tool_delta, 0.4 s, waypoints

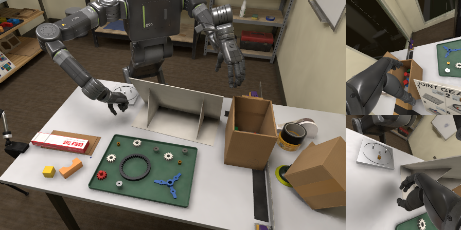R -246 784 884, 0 100 1, 69 -1 72, 26, tips 15 26 125, 23 67 125, 6 67 125, -10 40 65, -21 39 59. L 211 520 794, 0 100 0, -38 0 92, 96, tips 15 12 123, 21 -106 124, 4 -106 125, -13 -107 122, -28 -104 102. Base. Camera 871, 1 67 74, 100 -2 0

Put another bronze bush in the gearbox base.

R391405519500499556499t500500500i500500500m500500500r500500500l500500500 L500500500 B500500500
